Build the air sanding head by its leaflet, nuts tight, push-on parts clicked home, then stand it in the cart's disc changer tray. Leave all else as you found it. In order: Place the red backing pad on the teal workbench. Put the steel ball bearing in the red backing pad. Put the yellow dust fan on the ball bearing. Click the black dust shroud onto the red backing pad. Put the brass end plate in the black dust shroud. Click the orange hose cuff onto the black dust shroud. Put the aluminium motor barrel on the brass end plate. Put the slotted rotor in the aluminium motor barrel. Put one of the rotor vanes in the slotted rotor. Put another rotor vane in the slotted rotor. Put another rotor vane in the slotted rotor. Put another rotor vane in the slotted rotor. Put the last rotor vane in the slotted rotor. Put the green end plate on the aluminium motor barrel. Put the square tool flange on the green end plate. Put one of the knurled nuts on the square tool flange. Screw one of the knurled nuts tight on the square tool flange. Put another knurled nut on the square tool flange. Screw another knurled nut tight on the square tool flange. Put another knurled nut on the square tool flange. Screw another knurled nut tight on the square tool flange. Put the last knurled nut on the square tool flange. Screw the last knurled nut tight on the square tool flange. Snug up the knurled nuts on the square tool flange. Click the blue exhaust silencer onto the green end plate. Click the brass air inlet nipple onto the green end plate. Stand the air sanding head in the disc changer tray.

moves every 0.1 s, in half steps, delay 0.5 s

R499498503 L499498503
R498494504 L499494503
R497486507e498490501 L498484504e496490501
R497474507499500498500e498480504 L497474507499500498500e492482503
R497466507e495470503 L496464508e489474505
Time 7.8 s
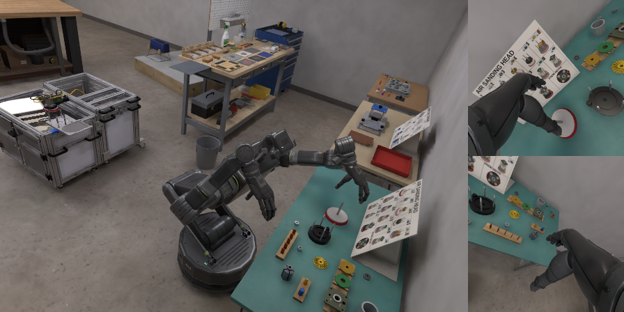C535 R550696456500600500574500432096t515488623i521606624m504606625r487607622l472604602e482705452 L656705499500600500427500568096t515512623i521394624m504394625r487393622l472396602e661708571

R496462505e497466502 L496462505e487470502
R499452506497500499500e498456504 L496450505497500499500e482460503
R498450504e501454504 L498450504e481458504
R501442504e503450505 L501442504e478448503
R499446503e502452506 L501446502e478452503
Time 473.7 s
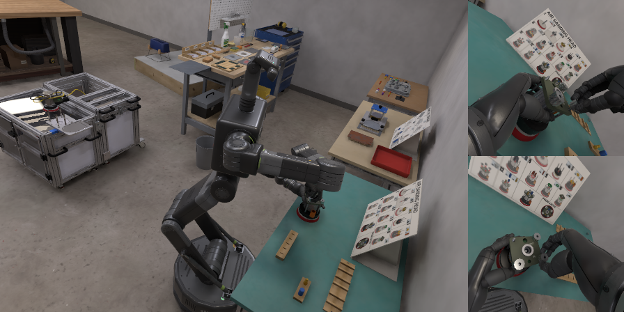C535 R619722507500600500574500433013t515534623i524562624m506563624r490543556l478542551e600648451 L626737513512509401401499488052t509485627i528414627m502420632r487382618l470391599e531734599

hold
R500502500
R500506500
R500506500
hold
hold
Rt503522492i497489496
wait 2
R501500497500544500500e508508526
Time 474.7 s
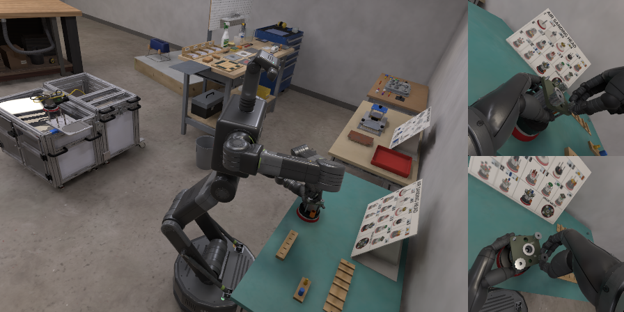C535 R619724507500600500574500433013t515534623i524561624m506562624r490543556l478542551e600648451 L626737513512509401401499488052t509485627i528414627m502420632r487382618l470391599e531734600

R502498499500588500500e515490560
R502498499498606501500e515480570
R502498499500608500500e509484555
R500498500500608500500e506520530
R499500498500608500500
R499500498500608500500e502528503
R498500497500608500500e501498502
R498500497500606500500t502522491m499491496
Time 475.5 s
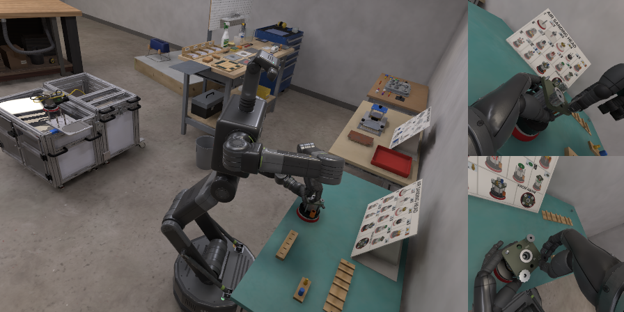C535 R619724507500600500532500405013t515533624i523561624m506562624r490543556l478542551e602647460 L626737513512509401401499488052t509485627i528414627m502420632r487382618l470391599e531734599

R499500498502608499500
R499500498502608499500e491516448
R497500499503608501500
R497500499503608501500
R497498499500602500500t503523491i498488496m500490496
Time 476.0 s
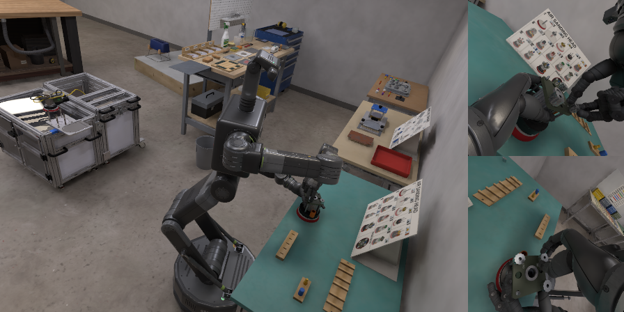C535 R619724507500600499438500421013t515533624i523561624m506562624r490543556l478542551e603651464 L626737513512509401401499488052t509485627i528415627m502420632r487382618l470391599e531733600

R498498501500562500500
R498498501501524502500
hold
hold
Rt501517494i499491497m500493497
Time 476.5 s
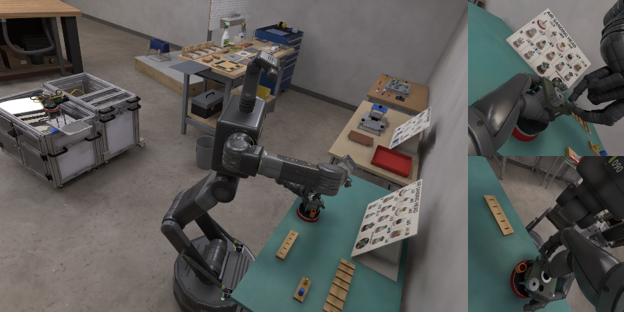C535 R619724507500600500401500510013t515534624i523561624m505562624r490543556l478542551e600654451 L626737513512509401401499488052t509485627i528414627m502420632r487382618l470391599e530734599

Rt500506498i500497499m500498499
Rt500499500i500501500m500501500
R498500501t500499500m500501500
Rt500499500i499502500m500502500
Rt500499500i500502500m500503500
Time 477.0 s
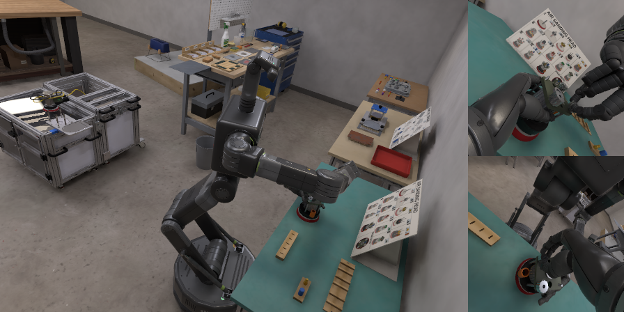C535 R619724506499600500408499538014t515533624i524561624m505562624r490543556l478542551e598654444 L626737513512509401401499488052t509485627i528414627m502420632r487382618l470391599e531734599

Rt500498500i500503500
Ri500502500m500501500
R500498500499492498500i500499500m500499500
R500498500501454497500t500498500i500499500m500500501r500498502l500499502
R498498501502412499500i500501500m501501501r500498506l501497503
R499498503500390500500i500502501m501502501r500500505l501498505
R501498502498386501500t500499500r500500503l500499503
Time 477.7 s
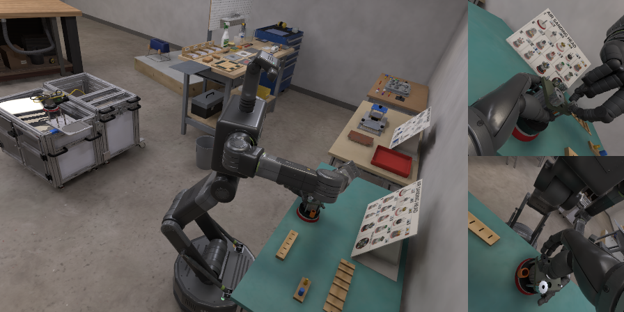C535 R619724507499600500407499538020t515530624i523565625m505565624r490543556l478542551e598654444 L626737513512509401401499488052t509485627i528414627m502420632r487382618l470391599e531734599

R500498500497388499500i500501500r500500502l500500502
R497498499499388498500m500501500r500500502l500500502
R499498498500388500500r500500502e502492520
R499498498498386501500r500500502l500500502
R500498500499386498500r500500502
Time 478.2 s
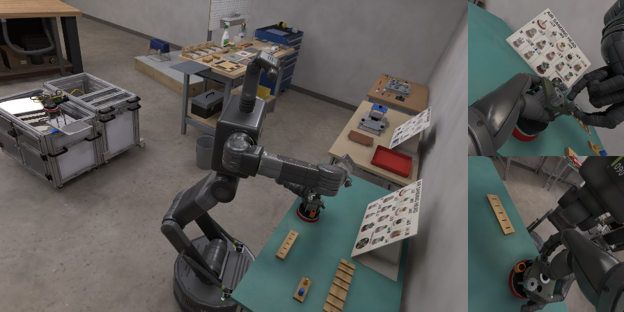C535 R619724507500600501401500485024t514527624i523566625m506566625r490541561l479539554e602654455 L626737513512509401401499488052t509485627i528414627m502420632r487382618l470391599e531734599

R497500499499388498500l501500502e496458498
R497498499500390500500r500499501
R498498497500388500500r500499501
R498498497500388500500e486472449
R498498497500388500500
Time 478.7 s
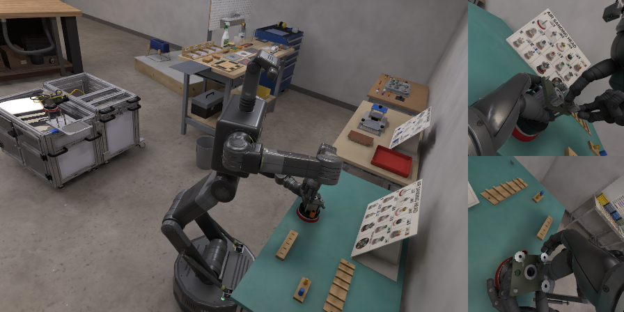C535 R619724507499600500462500408025t514527624i523567625m506567625r490541564l478539558e603651464 L626737513512509401401499488052t509485627i528414627m502420632r487382618l470391599e531733600

R499498498500390500500e476490419
R499498498500388500500
R499500498500390500500
R502498499502390499500
R502498499503388501500
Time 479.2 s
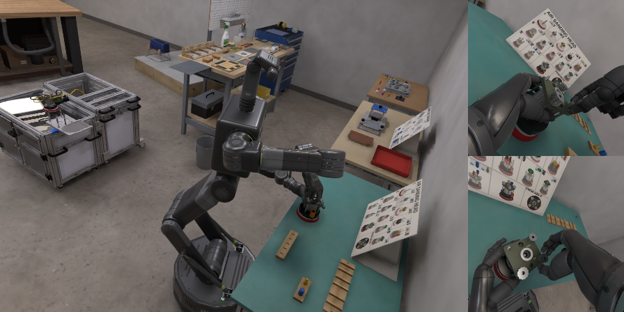C535 R619724507500600500560500420025t514527624i523567625m506567625r490540566l479539560e601641458 L626737513512509401401499488052t509485627i528414627m502420632r487382618l470391599e531734600

R501498497503388501500
R502498499502394499500
R502498499501404502500
R504496499501432502500e498432543
R509494499502470499500
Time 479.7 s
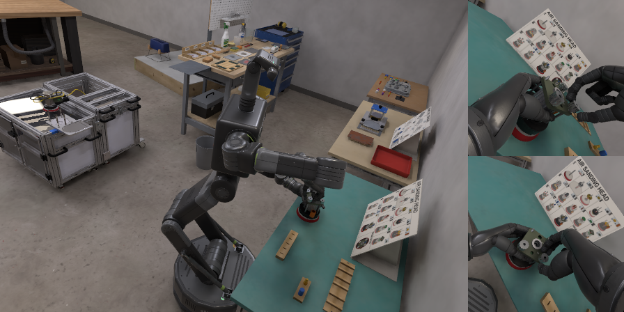C535 R618724507500600499600500510025t514527624i523567625m506567625r490540566l479539560e592636436 L626737513512509401401499488052t509485627i528414627m502420632r487382618l470391599e531733600

hold
hold
hold
R501500502
Rt501502500i500498500m500497500
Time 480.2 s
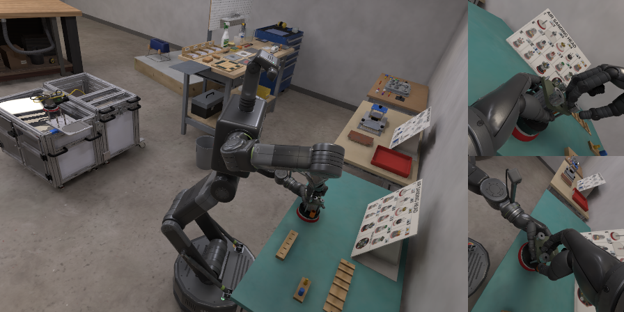C535 R618724507500600499555501583025t514527624i523567625m506567625r490540566l479539560e585621434 L626737513512509401401499488052t509485627i528414627m502420632r487382618l470391599e531733600

Rt501504500i500497500m500495500
Rm500495500
Rt500503501i500497501m500495500
Rt500498500i500497500
Ri500496500m500500499
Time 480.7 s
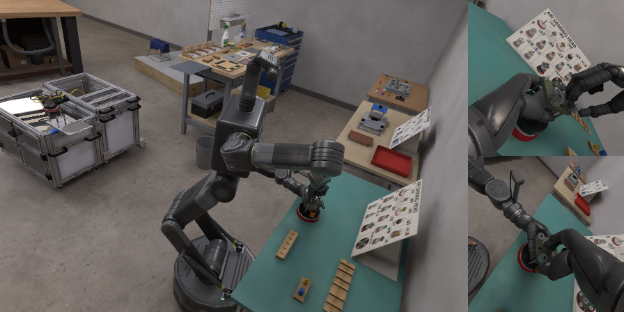C535 R619724507500600500553500585025t514527624i523567625m506567625r490540566l479539560e585621435 L626737513512509401401499488052t509485627i528414627m502420632r487382618l470391599e531733600

Rt501513496i500495498m500494497r500500499l500500499
Rt502525492i499490496m499488495r500500497l500500497
R499498498500508500500t502522493m499489496
R498500501501538502500t503523492i498490497m499488495r500500497l501500497e495556455
R499502503501570502500r500500497l501501497e498590445
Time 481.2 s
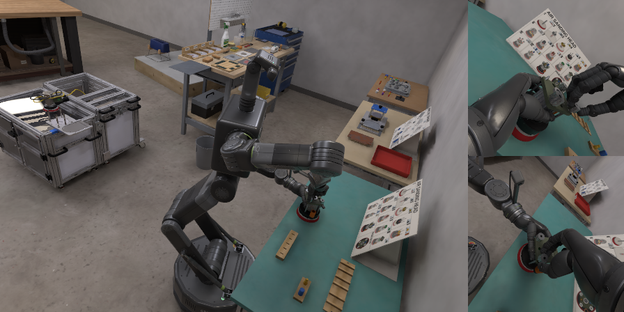C535 R619724507500600500553500585019t515529624i523562625m506562626r490540566l479539560e585621435 L626737513512509401401499488052t509485627i528414627m502420632r487382618l470391599e531733600

R501502502502590499500t503523491r500500497
R501502502502604499500t503525490i498490496m500488494r500500497l500500498e530574511
R501502502500610500500t503525490i498489495r500500497l500500498
R502502503499614498500l500500498
R502502503499614498500t503524491i498490496r500501498l500501498
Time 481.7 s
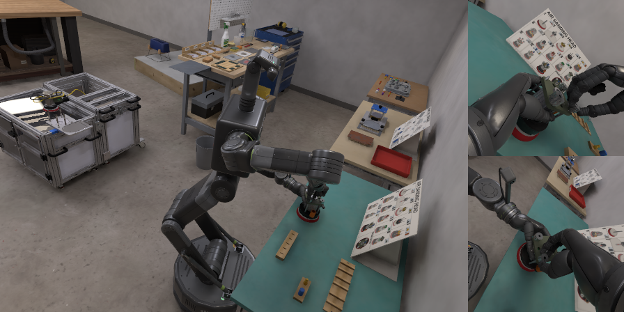C535 R619724507499600500567501574014t515532624i524560625m505560625r490540562l479539556e585626430 L626737513512509401401499488052t509485627i528414627m502420632r487382618l470391599e531733600

R502502503498616501500m500489495e550534597
R502502503498616501500e541522598
R502502503497614499500t503524491r499501499l500501499
R502502503497612499500e523504582
R501502502500612500500e515480575
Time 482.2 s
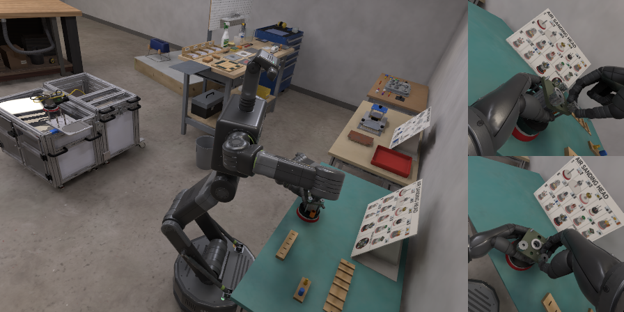C535 R619724507500600501599500488013t515532624i524560624m506560624r491540558l479540552e593643434 L626737513512509401401499488052t509485627i528414627m502420632r487382618l470391599e531733600

R503500501500614500500t504523491r500502499e510492556
R503500501500614500500
R503500501500614500500
R502502499500614500500e500522500
R502502499500612500500e500498500
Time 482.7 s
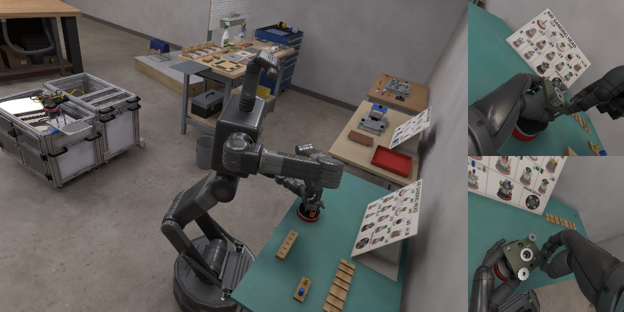C535 R619724507500600500539500408013t514532624i523560624m506561625r490541556l478541551e602649457 L626737513512509401401499488052t509485627i528414627m502420632r487382618l470391599e531734600

R502502499500614500500e498494487
R502502499502614499500 Le501502502
R502502499502614499500
R502500499502614499500
R502500499502612499500
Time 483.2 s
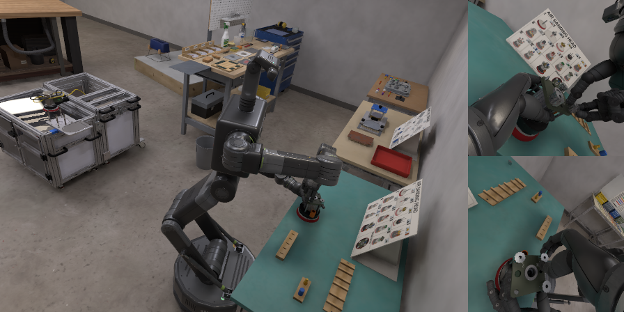C535 R619724507500600499441499419013t515533624i523561624m506561625r490543556l478541551e603652464 L626737513512509401401499488052t509485627i528414627m502420632r487382618l470391599e531733600

R502500499501590502500
R502500499501548502500
hold
hold
Rt502518494i498491497m500490496
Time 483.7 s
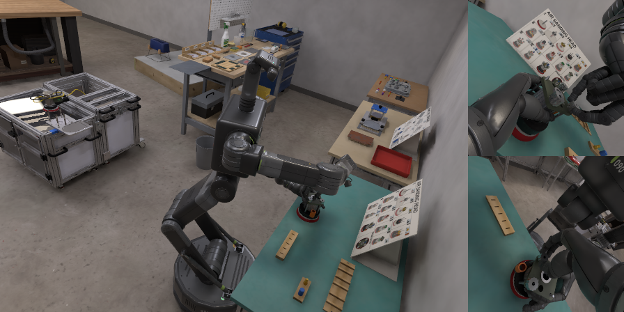C535 R619724507500600499400500508013t515533623i524561624m506561625r490543556l478541551e601654454 L626737513512509401401499488052t509485627i528414627m502420632r487382618l470391599e531734599

Rt500506498i499497499m500497499
Rt500499500i500501500m500501500
Rt500499500i500501500m500501500
Rt500498500i500501500m500502500
Rt500498500i500502500m500502500
Rt500497500i500502500m500503500
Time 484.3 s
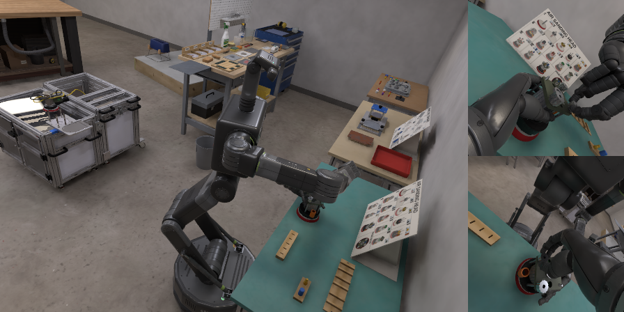C535 R619724507499600500407499538013t515533623i523562625m506561625r490543556l478541551e598655445 L626737513512509401401499488052t509485627i528414627m502420632r487382618l470391599e531734599

Ri500502500
R498500501500492500500
R498500501500454500500t500499500m500501500r500499502l500499502
R498498501500414500500t500498500r500498506l500498505
R499498503500392500500t500498501r500499505
R500498500499386498500m501501500r500499503
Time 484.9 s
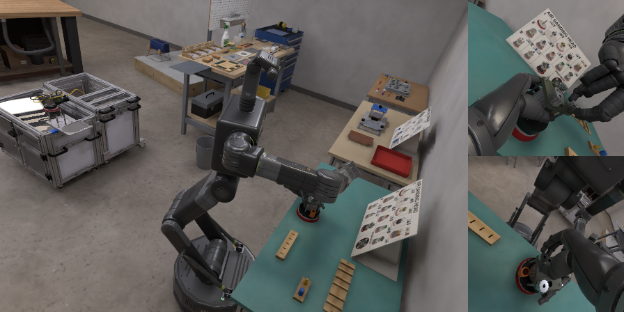C535 R620724507499600500407499538022t515529624i524566625m506565625r490543556l478541551e598655445 L626737513512509401401499488052t509485627i528414627m502420632r487382618l470391599e531734599

R500498500499386498500r500500502l501500502
R497498499500388500500r500499505l501500504
R497498499498386501500e503500522
R500498500500384500500
R500500500500386500500 Lt501470496
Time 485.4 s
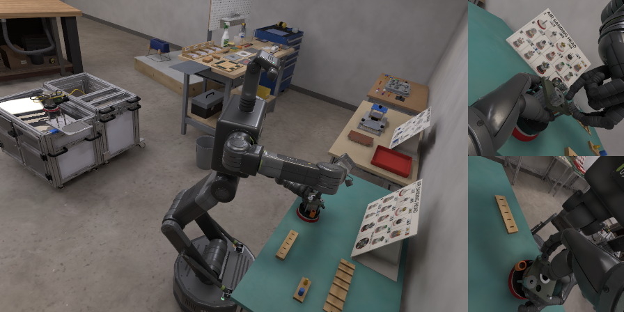C535 R620725507500600500403500476025t515527624i524567625m506566625r490541561l478539555e602655456 L626737513512509401401499488052t509485627i528414627m502420632r487382618l470391599e531734599

R499498498499388498500e496450498 Li498518500m501511498
R497498499499388498500
R497498499500390500500
R499498498500390500500e487470453
R498498497500388500500
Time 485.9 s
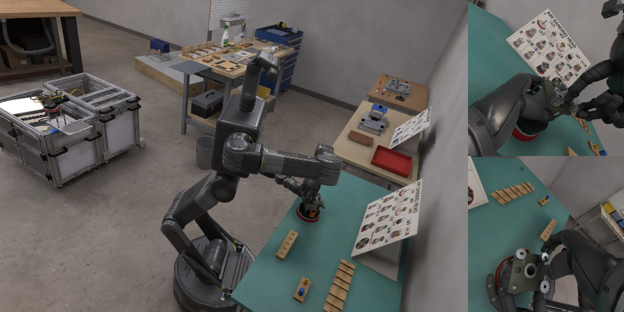C535 R620724507500600500471500404025t515527624i524567625m507567625r490540566l479539559e603652464 L626737513512509401401499488050t508484627i528414627m502422631r487382618l470391599e531734600

R498500497500390500500e476488419
R499498498500388500500e467494404
R499498498500388500500
R501498497502388499500
R501498497502388499500
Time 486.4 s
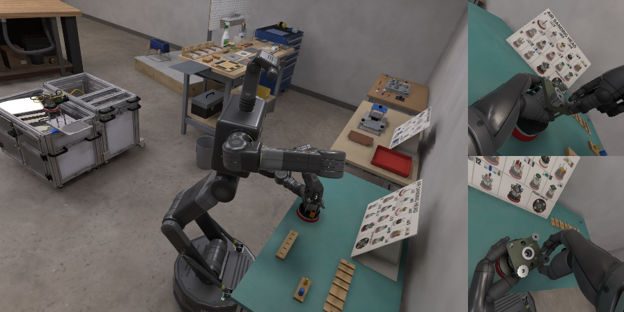C535 R619724507501600500567500426026t515527625i524567625m507567625r490540566l479539559e601641458 L626737513512509401401499488052t508485627i528415627m502421632r487382618l470391599e531734599

R501498497500390500500e454456447
R502498499501396502500
R502500499502404503500e485436517
R504498499503432501500
R508494502503470498500
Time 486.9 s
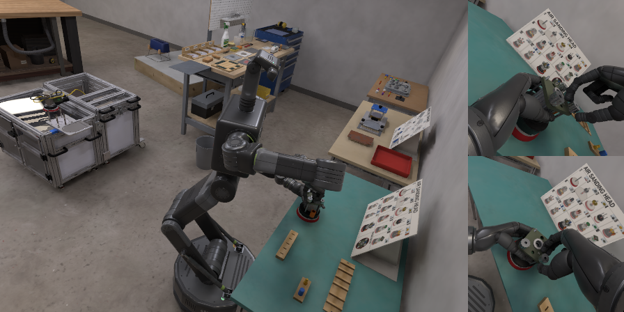C535 R619725507500600500598500520026t515527625i524567625m507567625r490540566l479539559e592637436 L626737513512509401401499488052t508485627i528415627m502421632r487382618l470391599e531733600

hold
hold
Rt500501500i500501501
Rt500505500i500497501m500495500
Ri500496500
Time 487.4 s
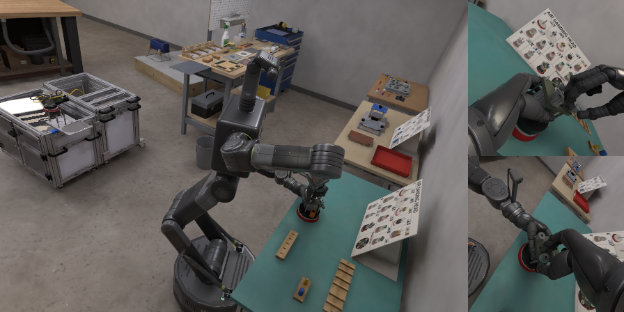C535 R619725507500600500554500584026t515527625i524567625m507567625r490540566l479539559e586623433 L626737513512509401401499488052t508485627i528415627m502421632r487382618l470391599e531734599

Rt500505500i500493500m500495500
Rt500502499i500498499m500500499
Rt501512496i499495498m499496498r500500499l500500499
Rt502523491i498490496m499491496r500500497l500500497
Rt503532486i498485494m499487494
Rt503534484i497483493m499486493r500500497l501500497
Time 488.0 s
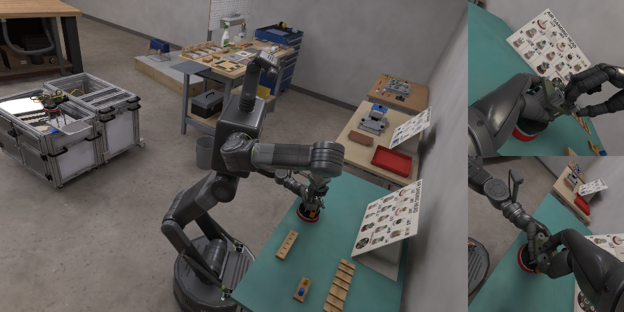C535 R619724507500600500553500585020t515529625i524565626m507564625r490540566l479539559e586622435 L626737513512509401401499488052t508485627i528415627m502421632r487382618l470391599e531734599

R500498500500520500500i497484494r500500497l501501498
R500498500498556501500t503533485r500500497l501501498
R503498498498582501500t503531486i498486495m501487494r500500497l500500498e501594453
R503498498500598500500t503529488m501488495r500500497l500500498
R504498499500608500500t503526489i497487495m501489495l500500498e537558533
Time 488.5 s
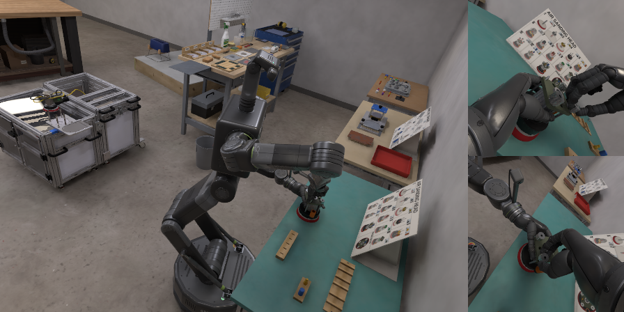C535 R619725507500600500554500584014t516533624i524561625m506561624r490540563l479539557e586622435 L626737513512509401401499488052t508485627i528414627m502421632r487382618l470391599e531734599

R503498501499614498500t503523491i497489496m500490495r500501498l500501498
R503498501499612498500t503521492i497490497m500491496e555532586
R503498501499612498500t503520493i498491497l500501499
R503498501498614501500t503519493m500492497r499501499l500501499e543524594
R503498501498614501500i498492497m500493497
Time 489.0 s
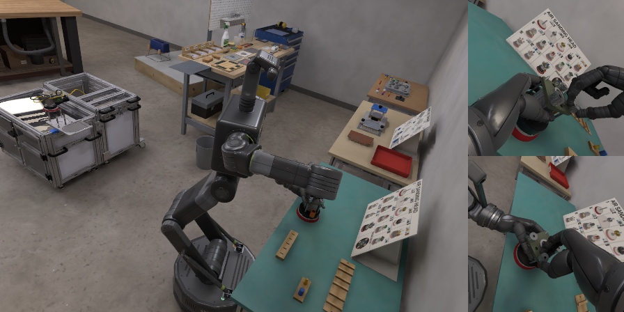C535 R619724507499600500589501546013t515533624i525561625m506561624r490540559l479540554e586638426 L626737513512509401401499488052t508485627i528414627m502421632r487382618l470391599e531733600

R503500501498612501500r499501499e525516578
R502500499498612501500r500502499e519486577 Le502502503
R502500499498612501500t505521492i499491497m499491496e513464569
R503498498500612500500t505523492m499490496
R503498498500614500500t505523491i498490496
